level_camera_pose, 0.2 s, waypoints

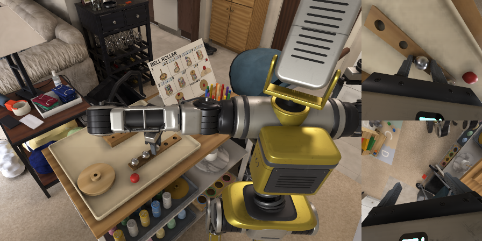R 664 564 760, 0 100 0, -100 0 3, 110. L -109 823 726, 0 100 0, -30 0 -95, 45. Base. Camera 858, 0 67 74, 100 0 0
R666641440500600500400500503110 L473706432500600500470500405045 B500500500

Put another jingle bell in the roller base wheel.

L473706432500600500470500405043
